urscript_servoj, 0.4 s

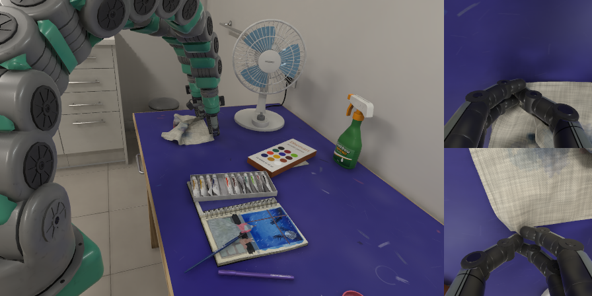R joints -37 18 17 16 -32 18 -23, 733 -58 27, 15 -9 -98, 68 74 4, 0, tips 0 -1 144, 12 10 145, -12 2 147. L joints -36 23 19 8 -9 22 52, 815 77 27, 15 -9 -98, -62 -78 -3, 0, tips 0 5 145, 12 2 144, -12 -6 147. Camera -11 -615 498, 71 50 -50, 60 -80 7
servoj([-0.6406, 0.3156, 0.3019, 0.2727, -0.5547, 0.3138, -0.4025]) # right
rq_move(255) # right
set_thumb([0.000, -0.001, 0.144]) # right
set_index([0.012, 0.010, 0.145]) # right
set_middle([-0.012, 0.002, 0.147]) # right
servoj([-0.6222, 0.3998, 0.3349, 0.1374, -0.1490, 0.3902, 0.9161]) # left
rq_move(255) # left
set_thumb([0.000, 0.005, 0.145]) # left
set_index([0.012, 0.002, 0.144]) # left
set_middle([-0.012, -0.006, 0.147]) # left

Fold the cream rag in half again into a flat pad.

set_thumb([0.000, 0.009, 0.139]) # right
set_index([0.012, 0.006, 0.143]) # right
set_middle([-0.012, -0.009, 0.141]) # right
servoj([-0.6206, 0.4070, 0.3290, 0.1270, -0.1314, 0.3984, 0.9146]) # left
rq_move(194) # left
set_thumb([0.000, 0.025, 0.146]) # left
set_index([0.012, -0.023, 0.146]) # left
set_middle([-0.012, -0.023, 0.147]) # left
